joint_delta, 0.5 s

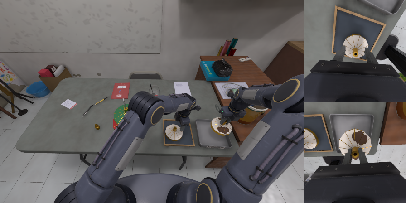R joints 15 29 -19 94 -11 49 -24, 432 -440 174, -1 0 -100, 0 -100 0, 21. L joints -46 76 -7 60 -9 58 148, 463 -193 106, -1 0 -100, -99 -15 1, 60. Torso joints 530. Base. Camera 52 -5 802, 66 -2 -75, -3 -100 0

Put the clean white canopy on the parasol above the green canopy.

R498498500501499501502479 L502481495542497473498486 B500500500
